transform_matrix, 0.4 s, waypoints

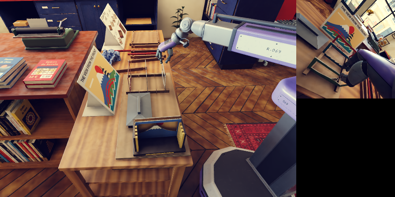R 467 -546 172, -3 -10 -99, 96 -29 0, 14, tips 15 33 122, 21 62 123, 4 62 123, -13 62 119, -28 65 108. Base. Camera 781 266 680, -19 -71 -68, -96 27 -1
matrix: 0.288 0.957 -0.029 0.467 0.952 -0.289 -0.100 -0.546 -0.104 0.001 -0.995 0.172; gripper: 0.014; thumb: 0.015 0.033 0.122; index: 0.021 0.062 0.123; middle: 0.004 0.062 0.123; ring: -0.013 0.062 0.119; little: -0.028 0.065 0.108
base: 0.000 0.000 0.000

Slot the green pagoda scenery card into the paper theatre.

matrix: 0.285 0.958 -0.030 0.467 0.953 -0.286 -0.102 -0.544 -0.106 0.001 -0.994 0.130; index: 0.021 0.061 0.123; middle: 0.004 0.063 0.123
